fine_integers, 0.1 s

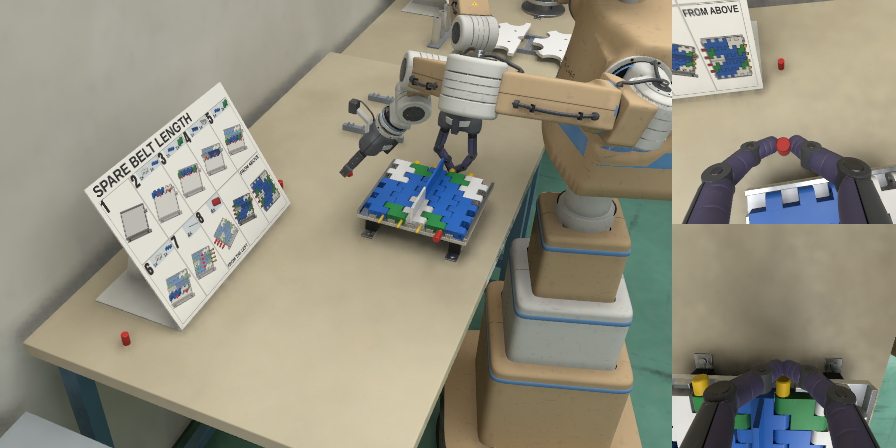R 294 -22 922, 0 2 -100, -95 30 0, 0, tips 0 -7 146, 0 4 147. L 513 94 980, 51 -25 -82, -40 -92 3, 7, tips 0 12 146, 0 -12 146. Base. Camera 384 1375 1830, 10 -78 -61, -99 -12 0
29435,-2250,92206,-18531,25201,202,0,0,-749,14591,0,442,14666,51350,9423,97985,28089,-5709,8651,690,0,1156,14568,0,-1194,14628,0,0,0

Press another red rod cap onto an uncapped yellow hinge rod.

29443,-2258,92210,-18528,25203,198,0,0,-138,14316,0,-593,14198,50721,11409,98286,29020,-3727,7818,0,0,-506,13779,0,1197,13425,1,1,0
